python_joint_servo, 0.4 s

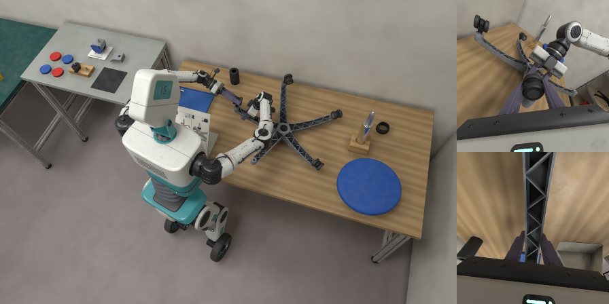R joints 74 19 -88 48 111 -66 105, 591 -65 95, -4 50 -86, -100 -9 0, 39. L joints 88 20 -125 58 13 46 114, 600 -23 192, 9 -90 -42, -70 -36 62, 49. Torso joints 366. Base. Camera -418 -763 1806, 38 33 -87, 53 -84 -9
right.servo_j([1.292, 0.332, -1.543, 0.841, 1.934, -1.160, 1.835])
right.gripper.move(0.039)
left.servo_j([1.541, 0.355, -2.188, 1.005, 0.231, 0.805, 1.988])
left.gripper.move(0.049)
torso.move(0.366)
base.move(0.000, 0.000, 0.000)

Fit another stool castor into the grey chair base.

right.servo_j([1.293, 0.343, -1.547, 0.860, 1.930, -1.150, 1.867])
right.gripper.move(0.000)
left.servo_j([1.530, 0.352, -2.187, 0.994, 0.230, 0.809, 1.984])
left.gripper.move(0.039)
